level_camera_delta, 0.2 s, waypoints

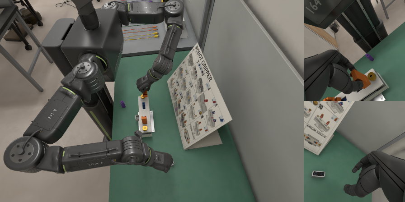R -3 711 180, 0 100 0, 100 0 -8, 19, tips 13 17 104, 13 62 105, 5 37 62, -9 34 55, -18 32 50. L -85 714 553, 0 100 1, 100 -1 10, 10, tips 12 -24 104, 12 -55 105, 6 -37 52, -9 -35 47, -18 -35 43. Base. Camera 912, -5 83 56, 100 7 0

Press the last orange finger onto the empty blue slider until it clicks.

R500500501500500500499t500500500i500500500m500499500l500500500 L486512472499501500490t502490497i501509498m500500500r500500500l500500500 B500500500
